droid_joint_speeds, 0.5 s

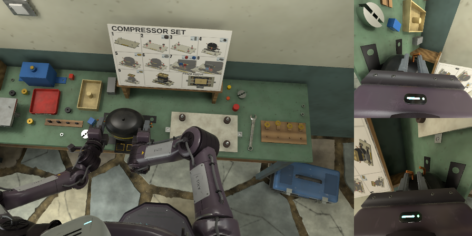R joints 72 -7 -138 76 -37 -68 85, 523 18 104, 87 -1 -50, -50 0 -87, 22. L joints 22 47 -80 93 39 -34 -32, 525 207 103, 87 0 -50, 50 0 87, 22. Torso joints 940. Base. Camera 147 -127 1339, 32 2 -95, 6 -100 0

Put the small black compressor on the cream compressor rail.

[-0.02, 0.01, -0.02, -0.08, 0.15, 0.04, -0.14, 0.80, 0.02, -0.06, 0.02, -0.10, -0.06, 0.03, 0.04, 0.80, -0.001, 0.000, 0.000, 0.000]
